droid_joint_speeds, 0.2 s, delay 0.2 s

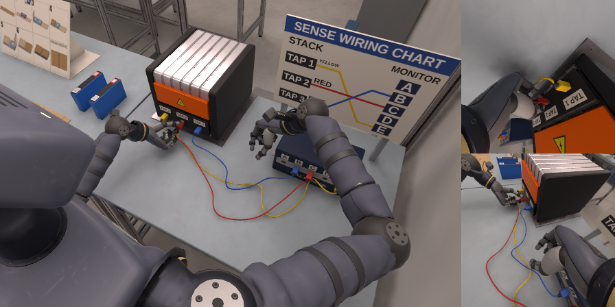R joints 69 38 -71 86 98 -68 1, 532 -96 1006, -42 15 -89, 63 75 -17, 13, tips 15 27 124, 15 67 126, 6 43 74, -10 40 66, -21 39 60. L joints 2 12 2 107 36 -66 159, 573 214 911, 91 -42 -7, 12 8 99, 2, tips 13 -34 124, 16 -57 126, 6 -45 63, -10 -43 56, -22 -42 51. Torso joints 769. Base. Camera 35 -267 1692, 53 27 -80, 46 -89 1

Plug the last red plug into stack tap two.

[0.00, 0.00, 0.00, 0.00, 0.00, 0.00, 0.00, 0.86, 0.000, 0.000, 0.000, 0.000, 0.000, 0.000, 0.000, 0.000, 0.000, 0.000, 0.000, 0.000, 0.000, 0.000, 0.000, 0.00, -0.01, -0.01, 0.01, -0.05, 0.00, 0.02, 1.00, 0.000, 0.000, 0.000, 0.000, 0.000, 0.000, 0.000, 0.000, 0.000, 0.000, 0.000, 0.000, 0.000, 0.000, 0.000, 0.000, 0.000, 0.000, 0.00]
